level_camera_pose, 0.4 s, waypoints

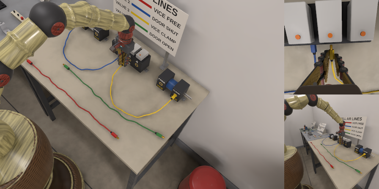R 5 1052 843, 0 100 0, 74 0 -67, 16. Base. Camera 1115, 9 85 52, 99 -10 0
R501763461500600500574500433016 B500500500

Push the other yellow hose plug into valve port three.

R503763462499600500574500433000
